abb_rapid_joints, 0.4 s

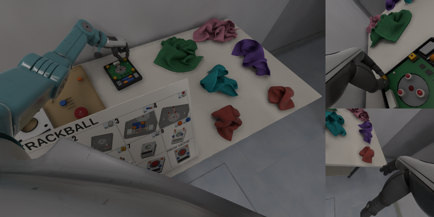R joints -7 53 26 130 54 -84 19, 391 -410 189, 0 0 -100, 100 0 0, 96, tips 15 -12 123, 21 106 124, 4 106 125. L joints 53 33 -18 36 75 -57 -65, 622 408 31, 11 -6 -99, -82 55 -13, 2, tips 15 -35 124, 16 -58 126, 7 -45 63. Torso joints 330. Base. Head 20 60. Camera 123 22 569, 47 17 -87, 34 -94 0
T_ROB_R: MoveAbsJ [-6.8,53.4,26.5,130.2,53.8,-84.3,18.5], vmax, fine, tool0;
T_ROB_R: g_MoveTo 96.0;
T_ROB_R: Set_thumb [15.0,-11.9,123.1];
T_ROB_R: Set_index [21.2,105.6,124.2];
T_ROB_R: Set_middle [4.0,106.2,125.3];
T_ROB_L: MoveAbsJ [53.0,32.5,-18.0,35.5,74.8,-57.1,-65.3], vmax, fine, tool0;
T_ROB_L: g_MoveTo 2.1;
T_ROB_L: Set_thumb [15.2,-34.5,124.1];
T_ROB_L: Set_index [15.7,-58.1,125.7];
T_ROB_L: Set_middle [6.8,-45.1,62.6];
Set_torso [329.9];
Set_base [0.0,0.0,0.0];
Set_head [20.0,60.1];

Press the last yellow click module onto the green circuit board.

T_ROB_L: MoveAbsJ [52.4,32.8,-18.0,36.5,74.7,-57.1,-64.7], vmax, fine, tool0;
T_ROB_L: g_MoveTo 5.7;
T_ROB_L: Set_thumb [15.3,-31.6,124.2];
T_ROB_L: Set_index [15.8,-61.0,126.0];
T_ROB_L: Set_middle [6.7,-45.1,62.4];
Set_base [-0.2,0.1,0.0];
Set_head [19.9,60.2];
